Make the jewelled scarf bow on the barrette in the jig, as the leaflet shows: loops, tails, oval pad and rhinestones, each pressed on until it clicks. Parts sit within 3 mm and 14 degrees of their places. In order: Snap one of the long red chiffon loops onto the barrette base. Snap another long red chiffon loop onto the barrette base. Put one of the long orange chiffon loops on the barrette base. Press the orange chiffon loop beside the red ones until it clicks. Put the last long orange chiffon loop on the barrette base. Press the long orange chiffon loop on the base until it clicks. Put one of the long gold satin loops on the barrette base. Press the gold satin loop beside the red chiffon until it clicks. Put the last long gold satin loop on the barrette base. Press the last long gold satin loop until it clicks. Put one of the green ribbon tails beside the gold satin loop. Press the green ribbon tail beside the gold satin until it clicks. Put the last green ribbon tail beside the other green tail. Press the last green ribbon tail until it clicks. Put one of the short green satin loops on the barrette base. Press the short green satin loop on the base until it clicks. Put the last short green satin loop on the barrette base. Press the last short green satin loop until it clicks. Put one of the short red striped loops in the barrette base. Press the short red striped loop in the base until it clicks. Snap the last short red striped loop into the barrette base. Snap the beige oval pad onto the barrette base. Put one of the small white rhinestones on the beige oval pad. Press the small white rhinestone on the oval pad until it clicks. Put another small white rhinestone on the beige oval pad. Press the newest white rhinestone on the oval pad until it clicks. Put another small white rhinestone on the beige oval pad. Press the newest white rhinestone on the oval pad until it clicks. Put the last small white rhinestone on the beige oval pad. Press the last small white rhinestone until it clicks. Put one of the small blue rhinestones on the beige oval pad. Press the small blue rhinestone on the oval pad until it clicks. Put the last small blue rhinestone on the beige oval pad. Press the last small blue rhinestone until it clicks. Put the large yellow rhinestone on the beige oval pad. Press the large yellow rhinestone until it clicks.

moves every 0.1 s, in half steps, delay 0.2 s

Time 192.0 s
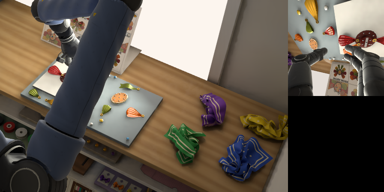C547 R476826590535594502423528557051t500462677i515536678m485536678e509683523

R526496480493462504500
R526496480495462503500
R526496480495464503500
R526496480493464504500
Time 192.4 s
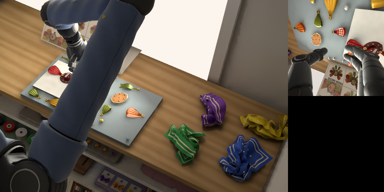C547 R482826586531595506409528531051t500462677i515536678m485536678e516680515

R526496480493462504500
R526496478493462504500e570522466
R526494478493462504500
R530496477493464504500
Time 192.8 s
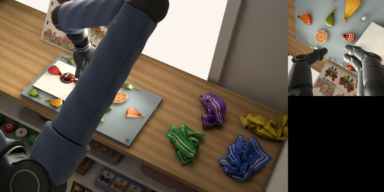C547 R488826582527596510404527503051t500462677i515536678m485536678e527681507

R526494480493464504500
R524494480493462504500e562524464
R524496480493462504500e574540465
R526500480495464503500
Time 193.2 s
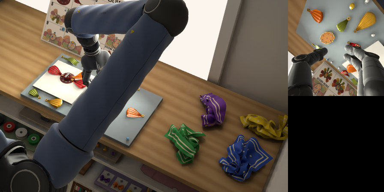C547 R495825578521597511406523475051t500462677i515536678m485536678e539683499

R527498482495464503500
R526494480493464504500
R526494480493462504500e555536463
R527496482493462504500e560546464
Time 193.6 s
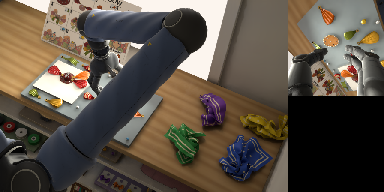C547 R501825574515598511416518449051t500462677i515536678m485536678e550687490

R529500481493464504500
R527498482495464503500
R527496482495464503500e535520465
R528500479492462502500e546542469
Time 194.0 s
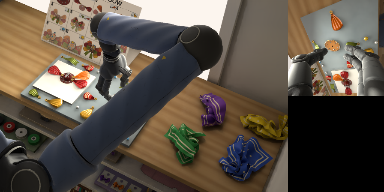C547 R507825569509599509434513426051t500462677i515536678m485536678e560693482

R532508477493462504500
R532514477493464504500
R532520477493464504500
R532524477492464502500
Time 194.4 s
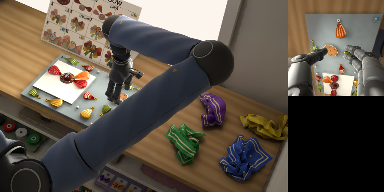C547 R514826565503600506457507410051t500462677i515536678m485536678e568700475

R530526479494468501500e531538483
R525520482497474503500e535550484
R515514484496482501500
R508508490498490500500
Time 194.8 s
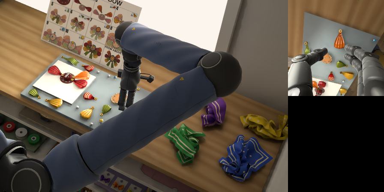C547 R521832560500600502481502402051t500462677i515536678m485536678e574707471

hold
R498498498500498500500
R498498498
hold
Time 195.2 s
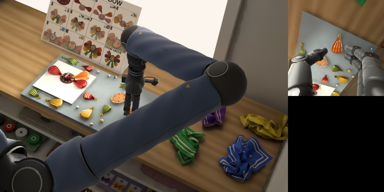C547 R523834559499600501487501401051t500462677i515536678m485536678e575708470

hold
hold
R496500499
R493506497498500498500
R493512497
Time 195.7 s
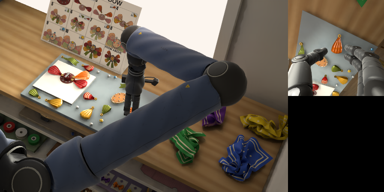C547 R523834558499600501488501401051t500462677i515536678m485536678e575709470

R495514497
R498516498
R498516498
R498514498
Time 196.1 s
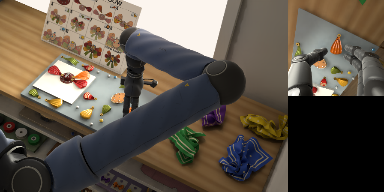C547 R522838558500600500488500401051t500462677i515536678m485536678e575710472

R498512498
R498508500
hold
hold
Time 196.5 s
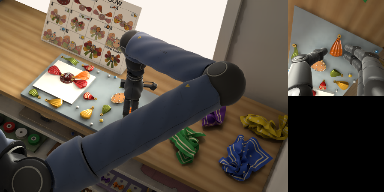C547 R522840558500600500488500401051t500463677i515536678m485536678e575712473

hold
Rt500501500
hold
Rm500499500
R498502498i500499500
Rt500505499i500496500m500496500
Rt500506500i500495500m500495500
hold
Rt500505500i500495500m500495500
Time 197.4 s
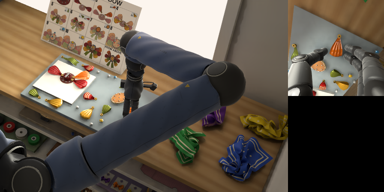C547 R522841558500600499488499401046t500466676i515535678m485535678e575712473

Rt500505500i500495500m500495500
Rt500505500i500495500m500495500
Rt500505500i500495500
Rt500506500i500495500
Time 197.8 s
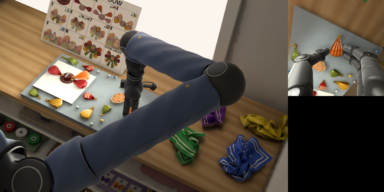C547 R522840558500600500488500401039t500470677i515529678m485533678e575712473

R498498500t500506500i500495500m500494500
R498494498t500501500i500501500m500494500
R495490497t500503499i500499500m500499500
R496484499t500507497i500496498m500496498
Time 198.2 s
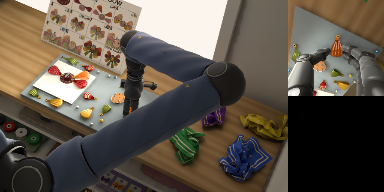C547 R522840558500600500488500401033t500472678i515526678m485530679e575712473

R496480499t500511496i500492498m500494498
R498480498t500511497i500492498m500491498
R498482498m500491497
R498484500
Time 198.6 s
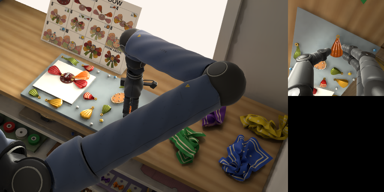C547 R522837558500600500488500401031t500475676i515525678m485530678e575710472

R498488500i500498500m500488497
R498490500m500487497
hold
R498496498
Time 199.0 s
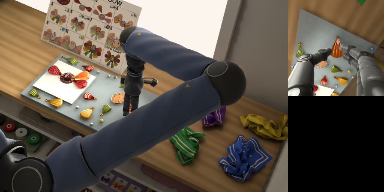C547 R522835558500600500488500401027t500476676i515521677m485531678e575710471

hold
hold
R489486507498506498500
R481472517498510498500
R468458532496514499500e472476533
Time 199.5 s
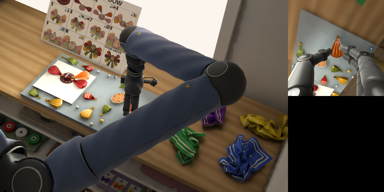C547 R522834558500600499486499401027t500476676i515521677m485531679e574709472

R458450540494520501500
R445460547494524499500
R439476548494526499500e456488569
R434490552494526499500
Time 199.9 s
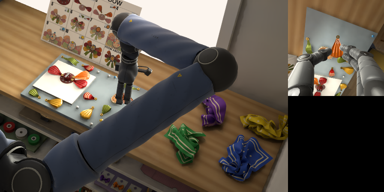C547 R513825567500600496472496404027t500476676i515520677m485531679e567703482

R434494554494526499500
R434496554494526499500
R434494552494526499500e454506570
R434494552494526499500
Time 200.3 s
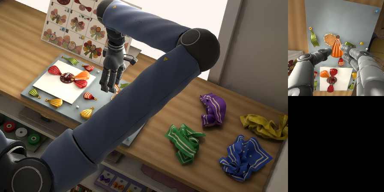C547 R500824578499600490454491412027t500476676i515520677m485531679e556703498

R432496552496526501500e451508566
R432500552496528501500e438492561
R435498556494528499500e430490561
R435496556494526499500
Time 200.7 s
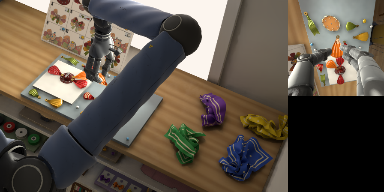C547 R486824590497599486437487423027t500476676i515520677m485531679e543702513

R435496558496526499500i500501500m500487496
R436498555496526501500e447522557
R438500553494526501500
R434498552494528499500e429506551
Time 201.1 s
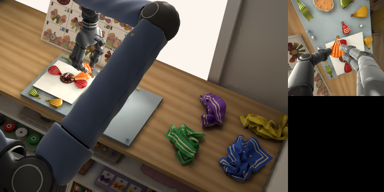C547 R472823602494598482423484438027t500476676i515521677m485531678e530704525

R430498553496528499500e425500548
R431504548496526499500
R440516542496524499500
R454532525496518501500
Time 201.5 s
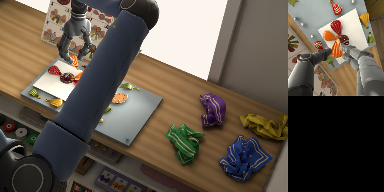C547 R458824613490597479412482456027t500476676i515521677m485531678e515706536

R471540507498512500500
R483534498500508500500
R489520496
R493508497
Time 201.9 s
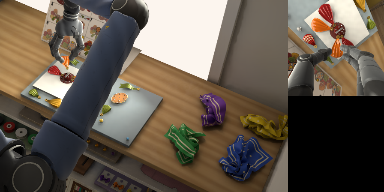C547 R451832616488597478408481466027t500476676i515521677m485531678e512714542

hold
R498498498
R498498498500502500500
hold
